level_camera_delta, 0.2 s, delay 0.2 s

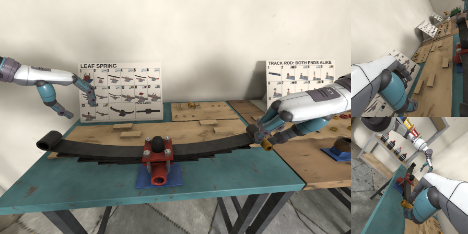R 236 232 274, -25 93 25, -97 -26 -2, 5, tips 23 40 153, 24 75 155, 9 56 79. L -335 216 424, 19 97 18, -69 26 -68, 57, tips 21 -19 153, 30 -97 155, 6 -96 155. Base. Head -4 31. Camera 385, 0 52 86, 100 0 0

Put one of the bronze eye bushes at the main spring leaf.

R500499501500500500495t500507498i501493498m500500500 L500500500500500500499t500500500i500500500m500500500 B500500500
